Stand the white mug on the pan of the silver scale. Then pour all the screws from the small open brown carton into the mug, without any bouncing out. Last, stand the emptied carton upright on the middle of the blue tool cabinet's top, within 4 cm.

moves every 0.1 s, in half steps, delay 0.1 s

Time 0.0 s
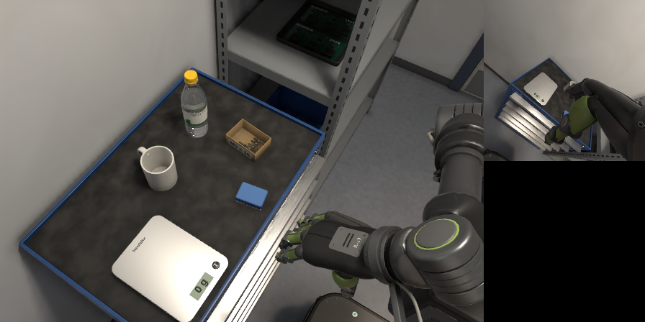C558 R530645289500600500415500553084t516498613i525600610m507602614r489602610l471598591e591628338

hold
Rt500499500i500501500
Rt500495499i500506498m500503499r500502499
Rt500490497i500511494m500508496r500506497l499503498
Rt500487495i500513492m500513493r500509495l498507495
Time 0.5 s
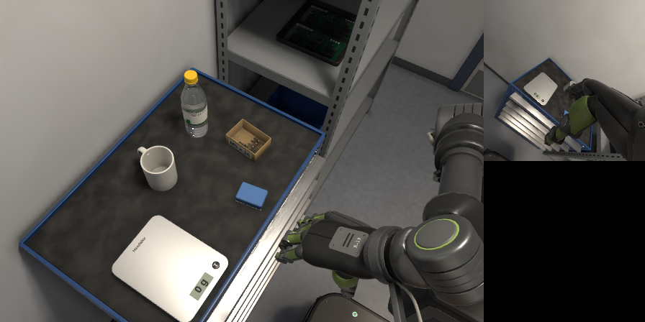C558 R530645289500600500416500553084t516497613i525601609m507603614r489602610l471598591e591628338

Rt500489495i500512492m500512492r500512492l498510493
Rt500493496i500506495m500508494l497511491
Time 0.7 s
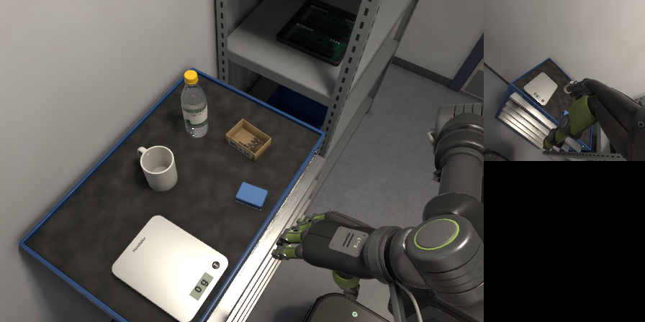C558 R530645289500600500416500553084t516488610i525611604m507612610r488608607l470600589e591628338

Rr500506495
Rr500504497l499505495
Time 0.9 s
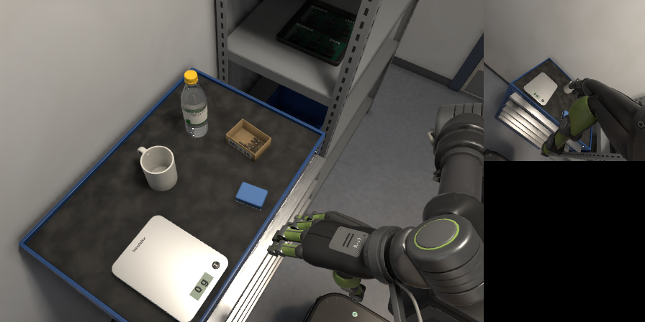C558 R530645289500600500416500553084t516484608i525615601m507616606r488613603l469606585e591628338

Ri500499501m500499501r500501500l501500500
R496502505498502501500t500502500m500499500r500497503l501497502
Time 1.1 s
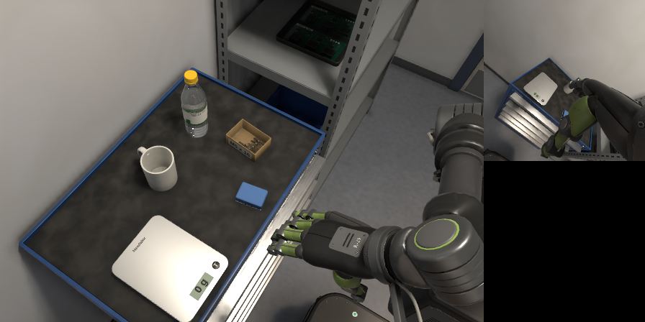C558 R530645289500600500416500553084t516483607i525615600m507617605r488616600l468610581e591628338

R488506512499504503500t500511504i500496502m500497501
R477516528497508507500t500502500i500497502m500497502
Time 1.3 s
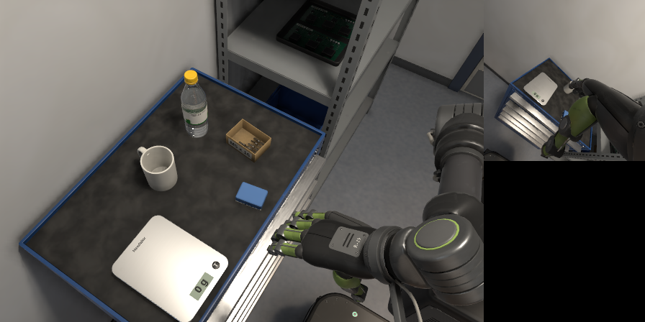C558 R529645290499600499416500554084t516484607i525614601m507616606r488615602l468607583e591628339

R463526543495514510500t500507502i500496502m500498501
R448536562492520514500t500521504i500490504m500495502
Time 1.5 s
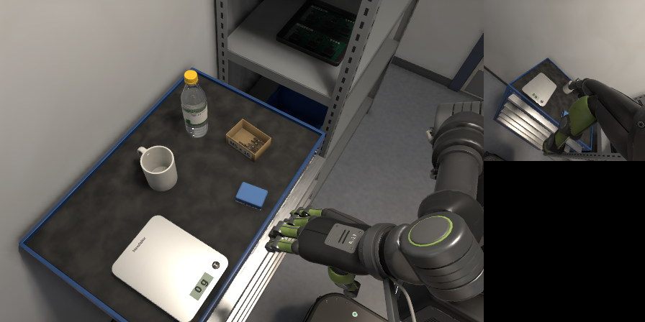C558 R528646292498600499417499556084t516489609i525612602m507615606r488613603l468606584e591628340

R435542574491524517500t500501500i500499500m500499500
R429546580491526520500t500514502i500494503m500495503
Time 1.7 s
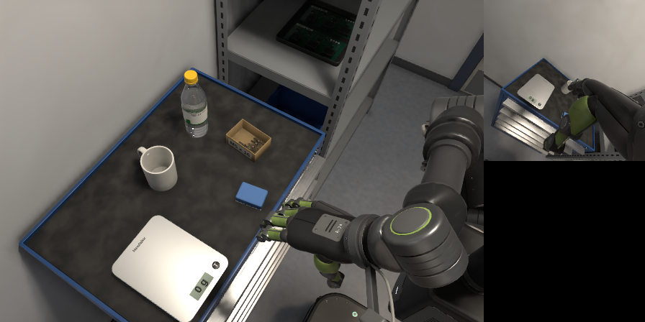C558 R523649297493600497421497561084t516494610i525609604m507613607r488613604l468606584e591629344

R429548583489528521500t500488496i500505499m500501501
R429548583489528521500
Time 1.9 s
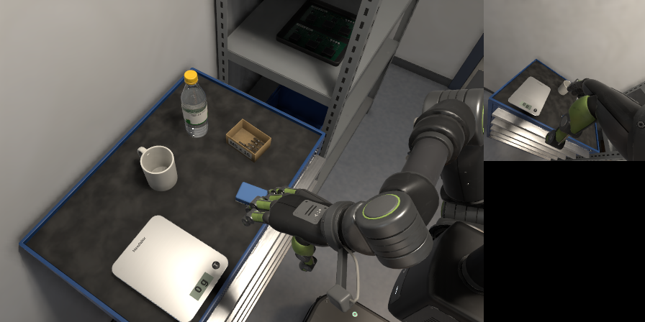C558 R515655307485599494428493569084t516500611i525606605m507610609r488613604l468606584e590632351

R429548583489528521500
R429548583489528521500m500501499
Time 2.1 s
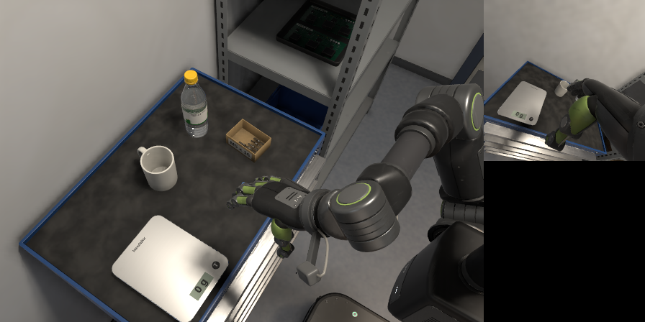C558 R508660315478597492435492576084t516491609i525610604m507612609r488613604l468606584e589634355

R428548581492528521500
R428548581492528521500
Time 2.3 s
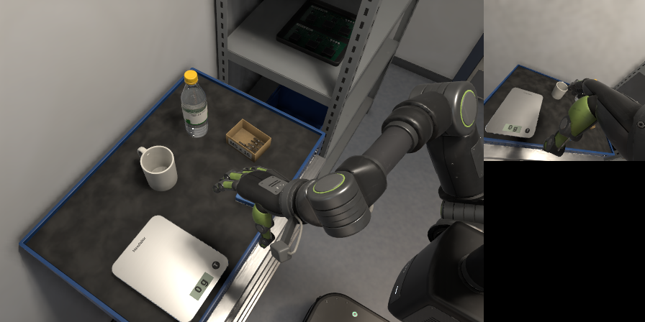C558 R500664322471595490443491582084t516488608i525611604m507612608r488613604l468606584e588637358

R428548581490528522500
R429548580489528521500
